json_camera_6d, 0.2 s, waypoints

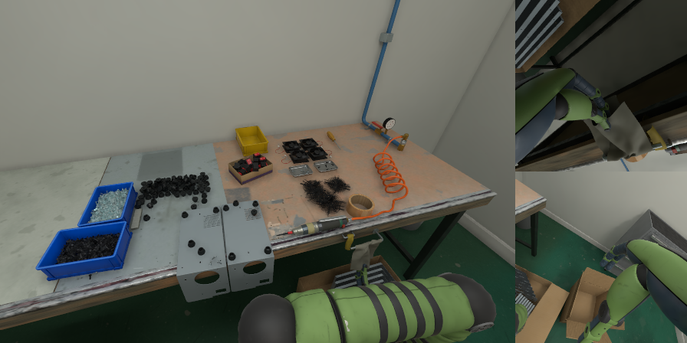R 556 203 291, 0 80 60, 96 -16 22, 118, tips 15 -28 141, 23 110 144, 6 110 144. L 393 356 847, -9 -98 15, 6 -16 -99, 0, tips 15 -34 146, 24 -46 145, 6 -45 144. Camera 1413, 0 -80 -60
{"right": {"position": [0.556, 0.203, 0.291], "rotation": [-0.269, -0.578, 0.770, 0.963, -0.161, 0.215], "gripper": 0.118, "thumb": [0.015, -0.028, 0.141], "index": [0.023, 0.110, 0.144], "middle": [0.006, 0.110, 0.144]}, "left": {"position": [0.393, 0.356, 0.847], "rotation": [-0.994, 0.079, -0.072, 0.059, -0.156, -0.986], "gripper": 0.000, "thumb": [0.015, -0.034, 0.146], "index": [0.024, -0.046, 0.145], "middle": [0.006, -0.045, 0.144]}}

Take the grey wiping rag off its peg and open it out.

{"right": {"position": [0.556, 0.203, 0.291], "rotation": [-0.269, -0.579, 0.770, 0.963, -0.162, 0.215], "gripper": 0.118, "thumb": [0.015, -0.028, 0.141], "index": [0.023, 0.110, 0.144], "middle": [0.006, 0.110, 0.144]}, "left": {"position": [0.400, 0.356, 0.817], "rotation": [-0.977, 0.171, -0.125, 0.066, -0.313, -0.947], "gripper": 0.000, "thumb": [0.016, -0.046, 0.145], "index": [0.021, -0.038, 0.141], "middle": [0.006, -0.041, 0.142]}}
